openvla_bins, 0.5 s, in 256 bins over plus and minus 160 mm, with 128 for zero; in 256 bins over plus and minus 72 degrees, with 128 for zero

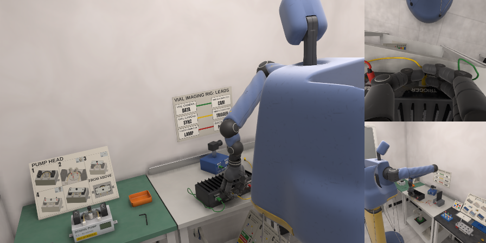R 257 368 1532, 4 93 37, -87 21 -45, 0, tips 0 -14 160, 15 3 161, -15 11 161. Base. Camera 860, -11 -95 -29

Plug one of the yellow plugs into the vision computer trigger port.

128 128 129 128 128 128 41 128 109 134 128 150 133 128 146 132 128 128 128
